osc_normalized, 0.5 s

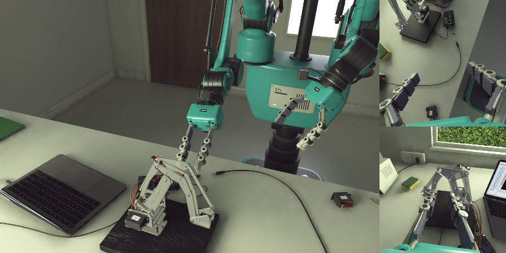R 745 -185 179, 91 4 -42, -2 -99 -13, 30. L 544 17 182, 31 -48 -82, -84 -54 0, 116. Camera 1301 32 635, -80 -31 -52, -36 93 0

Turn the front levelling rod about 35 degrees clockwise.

[0.059, 0.195, -0.054, 0.423, -0.007, -0.002, 0.49, 0.000, 0.000, 0.000, 0.000, 0.000, 0.000, -1.00]
